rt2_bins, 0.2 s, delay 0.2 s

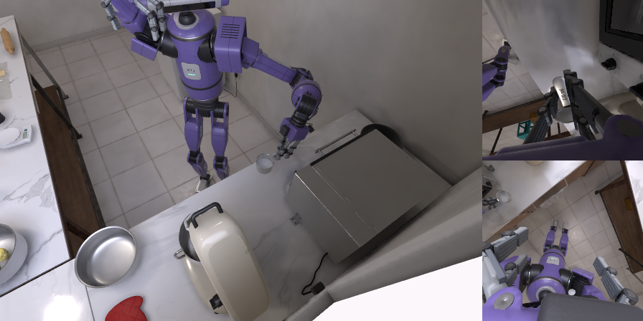R 338 -12 1564, 0 0 -100, 0 -100 0, 128. L 326 492 1077, 29 -21 -93, 75 65 9, 18. Camera 1006 457 1969, -56 -12 -82, -22 98 1

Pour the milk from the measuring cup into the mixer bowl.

0 128 128 128 128 128 128 0 134 124 133 128 128 128 255
